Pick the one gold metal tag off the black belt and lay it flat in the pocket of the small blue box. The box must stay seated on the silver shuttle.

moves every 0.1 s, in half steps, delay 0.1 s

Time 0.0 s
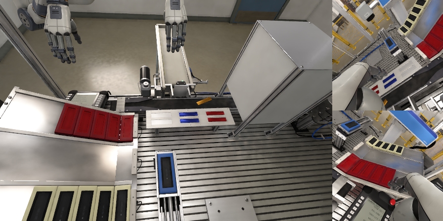C555 R423589373499600499507499400096t515488623i521606624m504606625r487607622l472604602e370583414 L508582388500600499493501600096t515512623i521394624m504394625r487393622l472396602e498558473

hold
Lm500502500
Li498500500m500519499r500511501l500502501
Li496500500m500544485r500542494l502524507
Li495500500m502555462r502564467l506554496
Lm502542456r503551448l507561468
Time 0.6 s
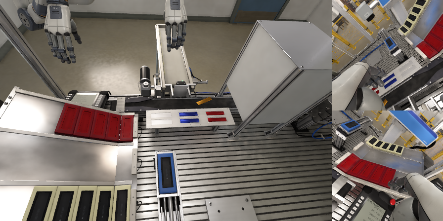C555 R423589373499600499507499400096t515488623i521606624m504606625r487607622l472604602e370583414 L508582388500600499493501600081t515512623i517394624m504438610r488437614l474422609e498558473

Li498500500m502518469r502524456l504538454
Lr501504479l502512463
Lm500501494l500500484
Lm500500495r500499495l501500494
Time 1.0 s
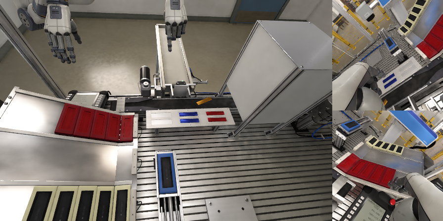C555 R423589373499600499507499400096t515488623i521606624m504606625r487607622l472604602e370583414 L508582388500600499493501600072t515512623i516395624m506456578r490461571l479461562e498558473

R500498497497500500500
R501490489492502499500
R501476473480502501500e493492472
R503460456467502501500e485484453
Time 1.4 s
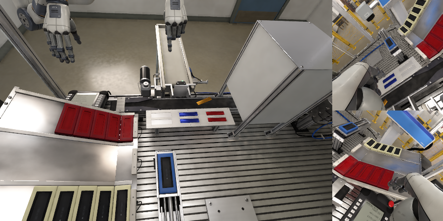C555 R423587370499600492506492401096t515488623i521606624m504606625r487607622l472604602e369582411 L508582388500600499493501600072t515512623i516395624m506456574r490460566l479461559e498558473

R504446445458504498500e481478441
R505430439448504496500e476470432
R505418439442502495500e475462428
R500500497500500500500
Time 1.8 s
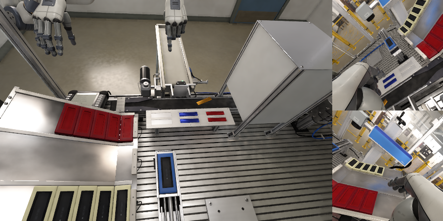C555 R423578361500595469504469405096t515488623i521606624m504606625r487607622l472604602e366579402 L509582388500600499493501600072t515512623i516394624m506456574r490460566l479461559e498558473

hold
hold
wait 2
L503500497t500497501i500503501
L509500495500498503500t500488501i500511501
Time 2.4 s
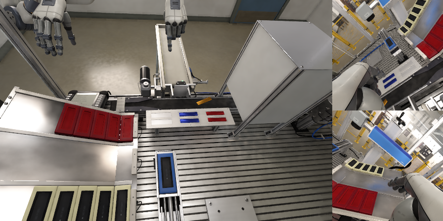C555 R424578361500595469505469405096t515488623i521606624m504606625r487607622l472604602e366579403 L509582388500600499493501600072t515512623i516395624m506456574r490460566l479461559e498558473

L515498493t500489501i500511501
L521496491498496504500t500487500i500513500
L530496489498494507500t500489500i500513500
L536496487498492507500t500487500i500513500
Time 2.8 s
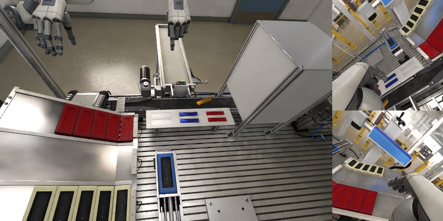C555 R424578361500595469505469405096t515488623i521606624m504606625r487607622l472604602e366579403 L512581387497600498491502600050t515498624i516409625m506456574r490460566l479461559e499558471

L541494484498492507500t500486500i500513500
L547494482498492510500t500488500i500512500
L553494483496490511500t500490500i500505500
L557494482496488511500t500493500i500504500
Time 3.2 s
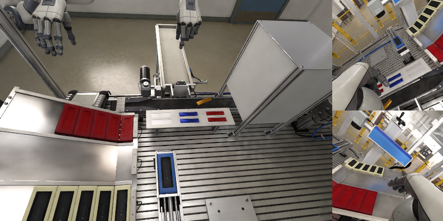C555 R424578361500595469504469405096t515488623i521606624m504606625r487607622l472604602e366579403 L522580384490599496485503599027t515483624i516426625m506456574r490460566l479461559e503557466

L560494479497488513500t500498500i500503500
L560494479497488513500t500501500i499501500
L563492480497488513500t500494499i500507499m500500499r500500499
L563490480497488513500t500499500i499500500m501500500r500500499
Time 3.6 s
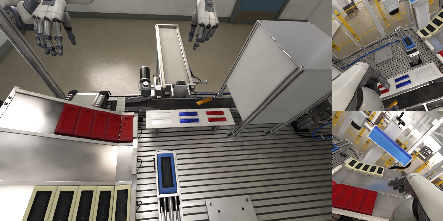C555 R424578361500595469504469405096t515488623i521606624m504606625r487607622l472604602e366579403 L535578379480598492475503597022t515479624i515428625m506456574r490460566l479461559e509553459

L563492480494488512500t501491498i501509498m500500499l500499499
L565494478494488512500t500501500i500499500m500500501r500500501l500499500
L560494479497488513500
L556492480498488510500i499496501l500500501
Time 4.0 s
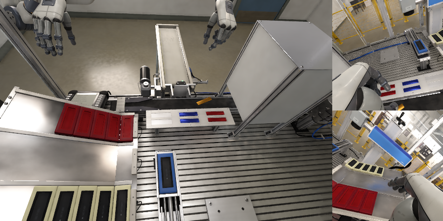C555 R424578361500595469504469405096t515488623i521606624m504606625r487607622l472604602e366579403 L549576375471595487467503594014t516474624i516432624m506457574r490460566l479461559e514546451

L552494481498488510500
L549496481498490510500r500500499
L546496483496492508500
L540496486498492507500
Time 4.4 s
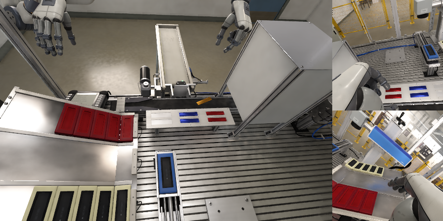C555 R424578361500595469504469405096t515488623i521606624m504606625r487607622l472604602e366579403 L560574371464592482459502591019t515476624i515429625m506456575r490460566l479461560e518538441

L532496489499492506500
L525496490498494504500
L518498493498496501500
L511500494
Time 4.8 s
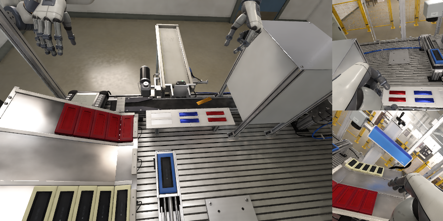C555 R424578361500595469505469405096t515488623i521606624m504606625r487607622l472604602e366579403 L566573369461590479455501589019t515477624i515429625m506456575r490460566l479461560e519534433

hold
hold
hold
hold
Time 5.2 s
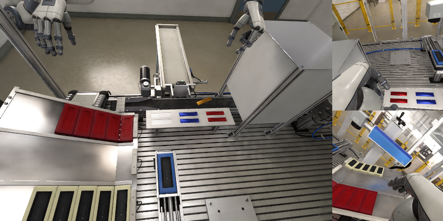C555 R424578361500595469505469405096t515488623i521606624m504606625r487607622l472604602e366579403 L567573369462590479455501589019t515477624i515429625m506456575r490460566l479461560e518534432

hold
L501500494
hold
L499502496
hold
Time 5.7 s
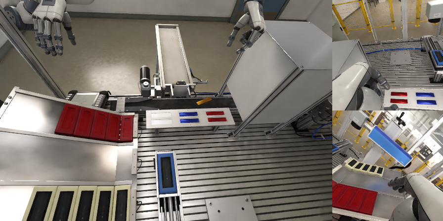C555 R424578361500595469505469405096t515488623i521606624m504606625r487607622l472604602e366579403 L567573369462590479455501589019t515477624i515429625m506456575r490460566l479461560e518534432

hold
hold
Re508508519
Re516516536
Re520518543
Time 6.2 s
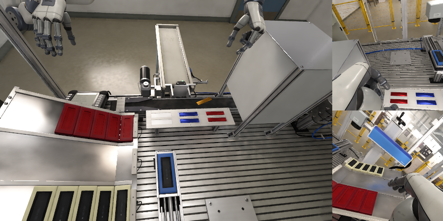C555 R424578360500595469505469405096t515488623i521606624m504606625r487607622l472604602e368580406 L567573368462590479455501589019t515477624i515429625m506456575r490460566l479461560e518534432

Re516512536
hold
hold
hold
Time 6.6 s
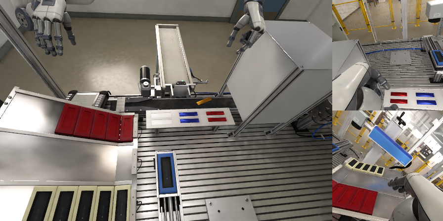C555 R424578361500595469505469405096t515488623i521606624m504606625r487607622l472604602e370582411 L567573368462590479455501589019t515477624i515429625m506456575r490460566l479461560e518534432

hold
hold
R500504500 L500504500
R500510500e500512503 L500510500e501506502
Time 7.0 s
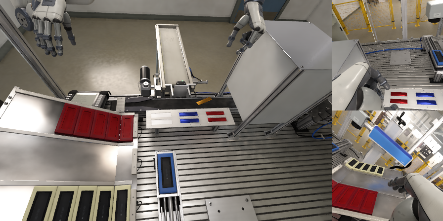C555 R424578361500595469505469405096t515488623i521606624m504606625r487607622l472604602e370582411 L567574368462590479455501589019t515477624i515429625m506456575r490460566l479461560e518534432

R500518500e503522503 L500518500e501516502
R500526500e503530500 L500526500e500526500
R500536500e500536500 L500534500e500534500
R500544500e497540500 L500544500e500540500
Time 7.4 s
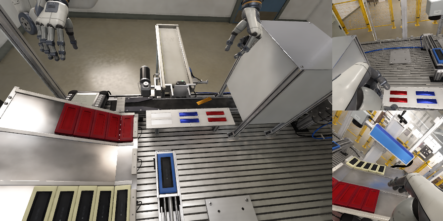C555 R424584361500595469505469405096t515488623i521606624m504606625r487607622l472604602e370588411 L567579368462590479455501589019t515477624i515429625m506456575r490460566l479461560e519539432

R500550500e494544505 L500550500e500544497
R500548500e495542504 L500548500e499542496
R500542500e498540501 L500542500e499540498
R500538500e500538500 L500538500e500538500
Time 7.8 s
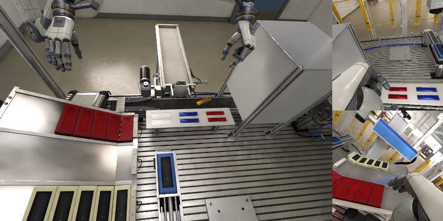C555 R424595361500595469505469405096t515488623i521606624m504606625r487607622l472604602e369597412 L567590368462590479455501589019t515477624i515429625m506456575r490460566l479461560e518549431

R500536500e502538499 L500536500e500536500
R500538500e502540499 L500538500e500538500
R500540500e500540500 L500540500e500540500
R500540500e500540500 L500540500e500540500
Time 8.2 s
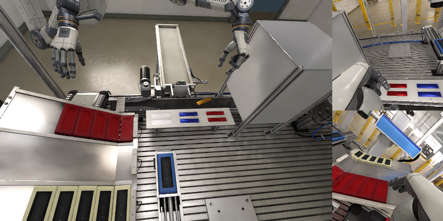C555 R424603361500595469505469405096t515488623i521606624m504606625r487607622l472604602e369606412 L567599368462590479455501589019t515477624i515429625m506456575r490460566l479461560e518557432

R500536500e502538499 L500538500e500538500
R500540500e500540500 L500540500e500538497
R500540500e500540500 L500540500e499540498
R500538500e502540499 L500538500e500538500
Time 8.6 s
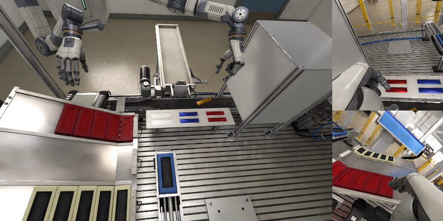C555 R424612361500595469505469405096t515488623i521606624m504606625r487607622l472604602e369615412 L567607368462590479455501589019t515477624i515429625m506456575r490460566l479461560e518566431

R500540500e502540499 L500542500e500540500
R500540500e502540499 L500540500e500540500
R500540500e500540500 L500538500e500540500
R500540500e500540500 L500540500e500540500
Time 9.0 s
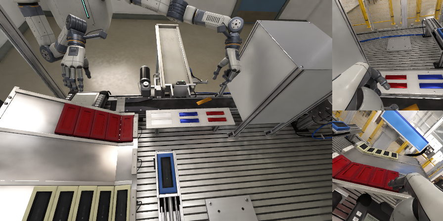C555 R424621361500595469505469405096t515488623i521606624m504606625r487607622l472604602e369624412 L567616368462590479455501589019t515477624i515429625m506456575r490460566l479461560e518575431

R500538500e502540499 L500540500e500540500
R500540500e500540500 L500542500e500540500
R500540500e500540500 L500538500e500538500
R500540500e500540500 L500540500e500540500
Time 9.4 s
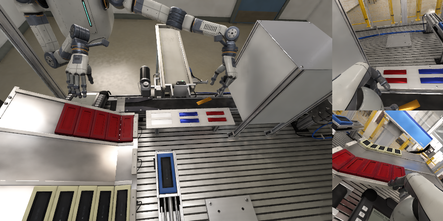C555 R424630361500595469505469405096t515488623i521606624m504606625r487607622l472604602e369633412 L567625368462590479455501589019t515477624i515429625m506456575r490460566l479461560e518584431

R500540500e500540500 L500538500e500540500
R500538500e500540500 L500540500e500540500
R500540500e500540500 L500540500e500540500
R500538500e502540499 L500538500e500538500
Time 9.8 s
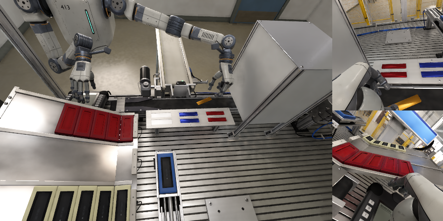C555 R424639361500595469505469405096t515488623i521606624m504606625r487607622l472604602e369641412 L567634368462590479455501589019t515477624i515429625m506456575r490460566l479461560e518593431

R500532500e505538496 L500532500e501536502
R500522500e508534494 L500522500e501532502
R500514500e505520496 L500514500e500520500
Re500508500
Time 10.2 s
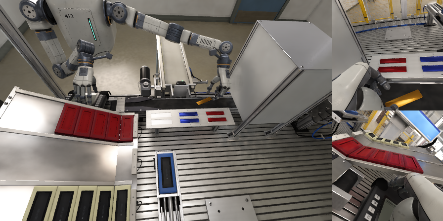C555 R424644361500595469505469405096t515488623i521606624m504606625r487607622l472604602e370648411 L567639368462590479455501589019t515477624i515429625m506456575r490460566l479461560e519599432

hold
R500502500
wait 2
L498502501
L498504501t501493499i501507499m500500499l500500499
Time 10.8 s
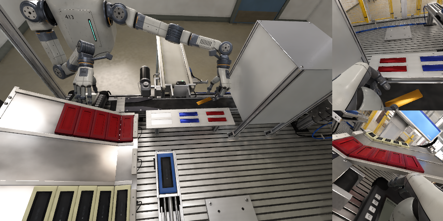C555 R424644361500595469505469405096t515488623i521606624m504606625r487607622l472604602e370648411 L567639368462590479455501589019t515477624i515429625m506456575r490460566l479461560e519600432

L501506502t500498500i500503500m500500499l501500500
L500510500498500501500t500490498i501509498m500500499r500500499l500500499
L498512501t499502501i499498501m500500501r500500501l500500501
L497514503t500493499i500507499m500500499r500500499l500500499
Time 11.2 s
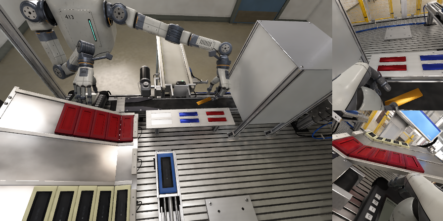C555 R424644361500595469505469405096t515488623i521606624m504606625r487607622l472604602e370648411 L567641368461590479455502589009t515470623i516436624m506457573r490460565l479461559e518600432

L497514503t500504501i499496501m500500501r500500501l500500501
L498514501497498500500
L498514501t500505501
L498512501
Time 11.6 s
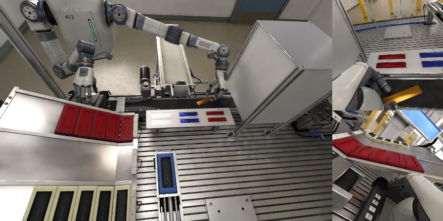C555 R424644361500595469505469405096t515488623i521606624m504606625r487607622l472604602e370648411 L566644369462590477454503589013t515472624i515433625m506457574r490460566l478461560e518602434

L498510501
L498510501
L498508501499500498500
L497510500
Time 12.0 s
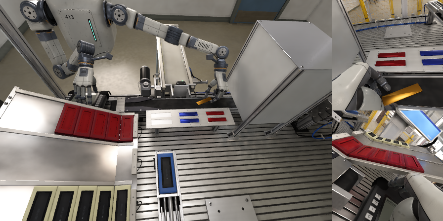C555 R424644361500595469505469405096t515488623i521606624m504606625r487607622l472604602e370648411 L566645369462589476454504589015t515474624i515432625m506457575r490460566l478461560e518603435

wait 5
Li500499501
hold
hold
Lt499500500
L497510500504502502500i499498500
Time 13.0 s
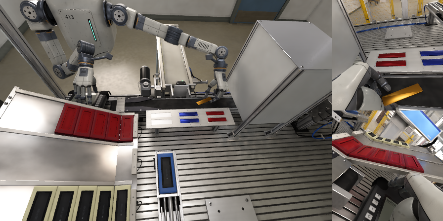C555 R424644361500595469505469405096t515488623i521606624m504606625r487607622l472604602e370648411 L566645369463590476454505588014t515474624i515433626m506457574r490460566l478461560e518604436

L497510500505502503500
L497512500
L496512501504502502500
L496514501i500497501
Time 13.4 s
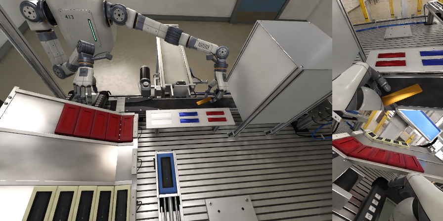C555 R423644361500595469505469405096t515488623i521606624m504606625r487607622l472604602e370648411 L566645369462590477454503589015t515474624i515433625m506457575r490460566l478461560e518603434

Lt501500500
L496514501504500502500
hold
Li499497501
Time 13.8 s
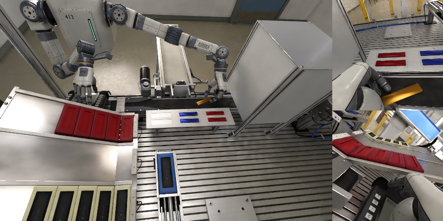C555 R423644361500595469505469405096t515488623i521606624m504606625r487607622l472604602e370648411 L566645369462590477454503589015t515474624i515433626m506457575r490460566l478461560e518603434

hold
L496512501
L496510501501502502500i499496500
L496510501500502500500
L497508500499502498500
L497506500500500500500
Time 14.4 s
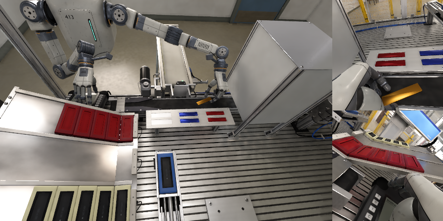C555 R424644361500595469505469405096t515488623i521606624m504606625r487607622l472604602e370648411 L566645369463590476455504589015t515474624i515432625m506457575r490460566l478461560e518603435

L497506500
Lt499500500
hold
Lt500495500i500502501
L500508500500500500500t500495500i500504500
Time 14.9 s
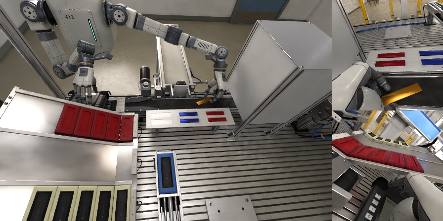C555 R424644361500595469505469405096t515488623i521606624m504606625r487607622l472604602e370648411 L566645369463590476454505589014t515474624i515432625m506457575r490460566l478461560e518604435

L500510500t500498500i500505500
L498510501500502500500t500500499i501507500
hold
Li501507500
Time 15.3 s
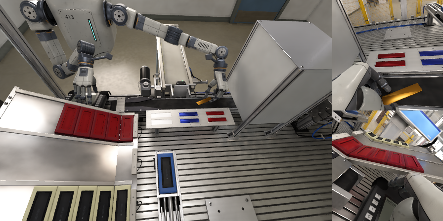C555 R424644361500595469505469405096t515488623i521606624m504606625r487607622l472604602e370648411 L566645369463589475455506589013t515474624i515436626m506457574r490460566l478461560e518604436

Li501508499
Lt500501500i501509499
Li501509499
L498510501i501508499
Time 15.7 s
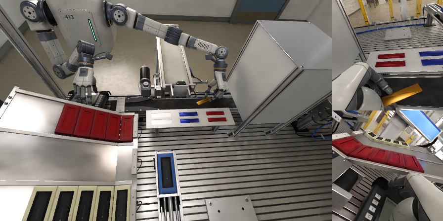C555 R424644361500595469505469405096t515488623i521606624m504606625r487607622l472604602e370648411 L566645369463589475455506589011t515475624i516441627m506457574r490460566l478461560e518604436

Lt500499500
Lt500494499i501508497m500500499r500500499l501500499
Lt501491499i501508497m500500497r500500497l501500497
hold
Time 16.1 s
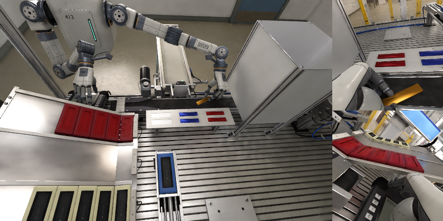C555 R424644361500595469505469405096t515488623i521606624m504606625r487607622l472604602e370648411 L566646369463589475455506589005t515473624i517449624m506457573r490460565l479461559e518604435

Lt500493499m500500497r500500497
Lm500500497r500500497l500500498
Lm500500497
hold
L499506498500498500500t500495499i500500499m499500500r500499500
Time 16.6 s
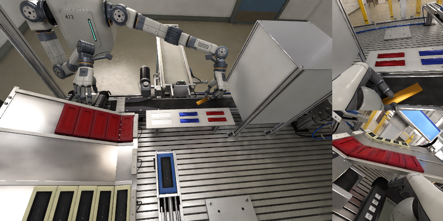C555 R424644361500595469505469405096t515488623i521606624m504606625r487607622l472604602e370648411 L566646369463589476455505589005t515473624i517449625m506456569r490460561l479461556e518604435

L499504498t500497500i499493501m500500503r500500502l500500502
L499498498502498499500t500498500i498487501m500500505l500500504
L500492497502496499500t500499500i498487501m500500502r500500502
L500486497502496499500i498490500m500500502r500500502
